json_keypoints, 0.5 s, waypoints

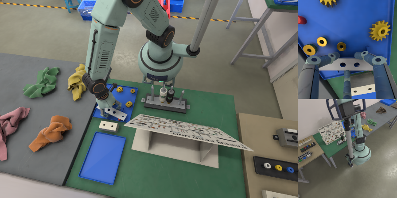R 352 -212 784, 1 1 -100, 72 70 2, 48, tips 0 -31 146, 26 14 146, -31 18 147. Base. Camera 626 71 1484, -47 -11 -88, -18 98 -3
{"arm": {"points": [351.0, -213.6, 903.9, 328.0, -235.7, 783.3, 376.9, -188.1, 784.5], "thumb": [0.0, -30.8, 145.6], "index": [26.0, 14.2, 145.7], "middle": [-31.4, 17.7, 146.7]}, "base": [0.0, 0.0, 0.000]}

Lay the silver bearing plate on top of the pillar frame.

{"arm": {"points": [351.7, -214.1, 912.6, 334.3, -230.7, 792.2, 371.8, -194.2, 793.1], "thumb": [0.0, -26.7, 144.6], "index": [20.0, 11.4, 143.7], "middle": [-18.7, 10.7, 143.7]}, "base": [0.1, -0.1, 0.000]}
